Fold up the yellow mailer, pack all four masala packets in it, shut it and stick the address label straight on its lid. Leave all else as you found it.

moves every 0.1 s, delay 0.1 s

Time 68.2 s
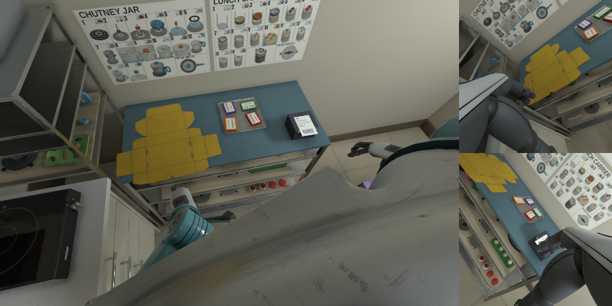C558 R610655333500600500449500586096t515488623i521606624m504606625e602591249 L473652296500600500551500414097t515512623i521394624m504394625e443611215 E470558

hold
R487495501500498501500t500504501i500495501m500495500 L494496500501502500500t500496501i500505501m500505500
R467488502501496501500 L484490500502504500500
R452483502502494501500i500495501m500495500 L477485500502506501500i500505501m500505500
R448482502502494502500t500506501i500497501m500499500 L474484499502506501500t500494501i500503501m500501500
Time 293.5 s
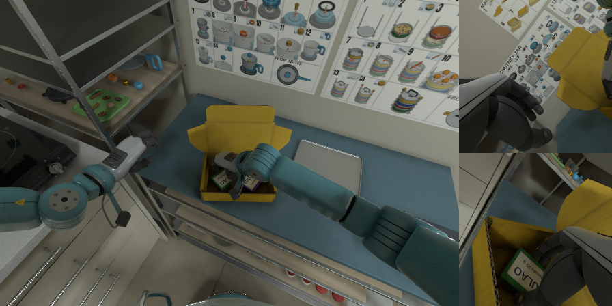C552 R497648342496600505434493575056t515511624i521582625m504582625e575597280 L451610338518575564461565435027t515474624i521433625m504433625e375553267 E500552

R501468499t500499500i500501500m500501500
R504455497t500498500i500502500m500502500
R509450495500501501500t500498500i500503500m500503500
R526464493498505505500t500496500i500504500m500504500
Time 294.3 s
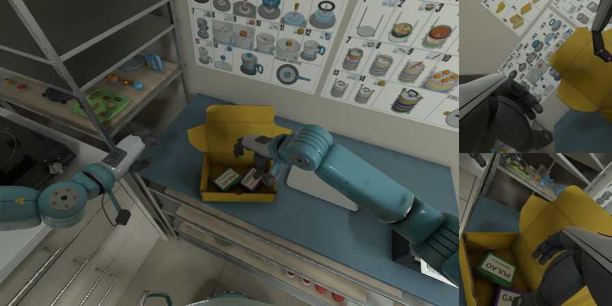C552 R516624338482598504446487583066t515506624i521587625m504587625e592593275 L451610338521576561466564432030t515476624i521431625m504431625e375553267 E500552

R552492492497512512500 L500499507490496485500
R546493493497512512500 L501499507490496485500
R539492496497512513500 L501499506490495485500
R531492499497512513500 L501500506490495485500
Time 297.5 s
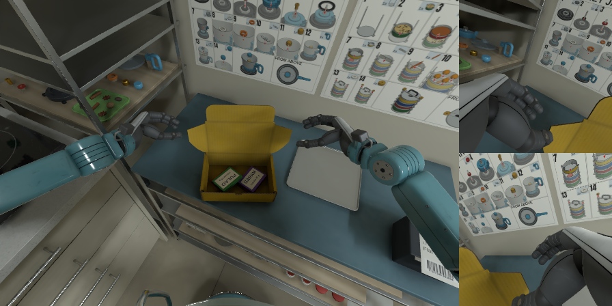C552 R552609354421551534540500592066t515506624i521587625m504587625e606598248 L463609357581550530535499406030t515476624i521431625m504431625e385576267 E500552

Le513524487
Le515525487
Le518527487
Le521528486
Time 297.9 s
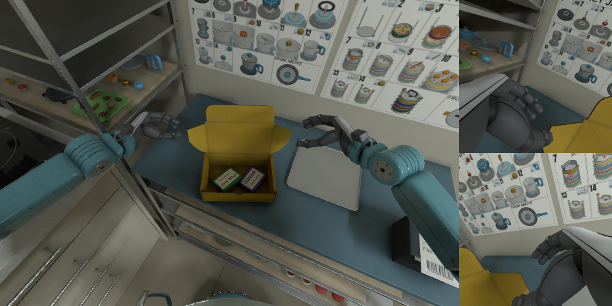C552 R553609354421551534540500592066t515506624i521587625m504587625e606598248 L463610357581550530535499406030t515476624i521431625m504431625e390586261 E500552

Le525528486
Le520520490
hold
hold
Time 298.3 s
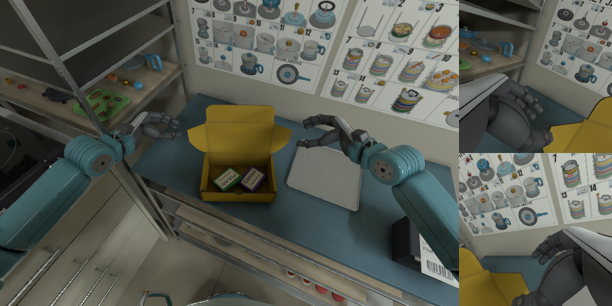C552 R552609354421551535540500592066t515506624i521587625m504587625e606598248 L463610357581550530535500406030t515476624i521431625m504431625e399596256 E500552

hold
hold
R494504503t500504500i500496500m500497500 L507504502
R488507506t500509500i500490500m500491500 L513507504
R486509507500499500500t500512500i500487500m500488500 L516509504
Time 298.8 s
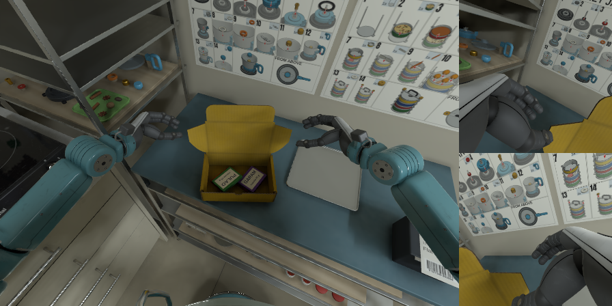C552 R552610355421551535540500592065t515506624i521586625m504587625e605598248 L464610358581550530535500406030t515476624i521431625m504431625e400597256 E500552

R486509506t500511500i500488500m500488500 L516509504500499500500
R485509506t500510500i500495500m500490500 L516510504
R485509506t500508500i500496500m500495500 L516510504
R485509507t500503500i500497500m500497500 L516510504
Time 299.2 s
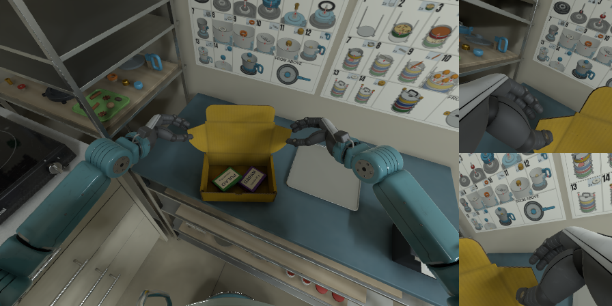C552 R545614358421551534539500592039t515519624i521573625m504573625e599601251 L471614360581550531536500407030t515476624i521431625m504431625e407601258 E500552

R486509506t500499500i500500501 L515509504
R491506503t501508498i500494499m500496499 L509506502
R497503501t500502500i500498500m500499500
Rt501508499i500494499m500498500 L500500500
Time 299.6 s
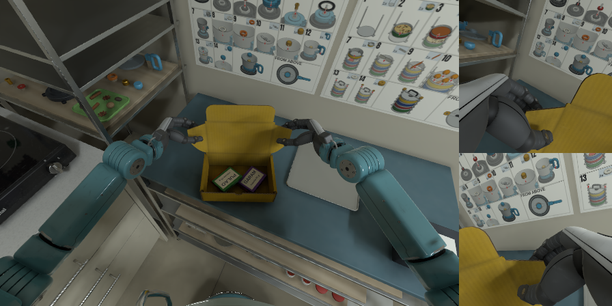C552 R540617360421551534539500592032t515523624i521571626m504569625e594603253 L477618361581550531536500407030t515476624i521431625m504431625e413603259 E500552

Rt500498501i500501501m500501501
hold
Ri500503500
hold
Rt500499500 L499499500
hold
